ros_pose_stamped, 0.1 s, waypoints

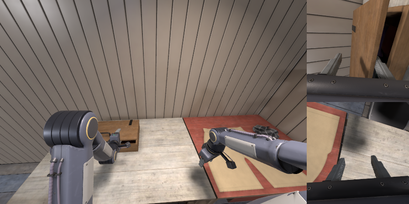R 320 -317 206, 0 0 -100, -34 94 0, 59. L 548 198 188, 90 0 -44, -44 0 -90, 73. Base. Camera 61 -7 795, 83 -6 -56, -8 -100 0
right_pose: {position: {x: 0.3205, y: -0.3166, z: 0.2063}, orientation: {x: -0.172, y: 0.985, z: 0.001, w: 0.001}}
right_gripper: {position: 0.0593}
left_pose: {position: {x: 0.5482, y: 0.1980, z: 0.1881}, orientation: {x: -0.599, y: 0.599, z: -0.375, w: 0.376}}
left_gripper: {position: 0.0730}
base: {forward: 0.0000, left: 0.0000, turn_left: 0.000}

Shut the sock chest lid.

right_pose: {position: {x: 0.3203, y: -0.3172, z: 0.2057}, orientation: {x: -0.172, y: 0.985, z: 0.001, w: 0.001}}
left_pose: {position: {x: 0.5405, y: 0.1980, z: 0.1753}, orientation: {x: -0.599, y: 0.600, z: -0.375, w: 0.375}}
left_gripper: {position: 0.0724}
base: {forward: 0.0000, left: -0.0001, turn_left: 0.000}
